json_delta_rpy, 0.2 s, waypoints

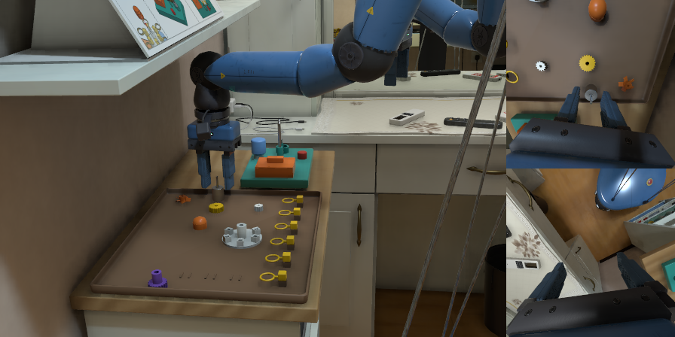R 334 -391 157, 0 0 -100, 0 100 0, 94. L 531 169 43, 0 0 -100, 98 18 0, 39. Base. Camera -92 1110 481, 47 -81 -34, -87 -48 -5

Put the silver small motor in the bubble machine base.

{"right": {"position": {"x": 0.1, "y": -0.1, "z": -0.1}}, "left": {"position": {"x": 0.3, "y": -0.7, "z": -9.9}, "rotation": {"roll": 0.0, "pitch": -0.1, "yaw": 0.0}, "grip": 0.00}, "base": {"forward": 0.1, "left": -0.1, "turn_left": 0.0}}
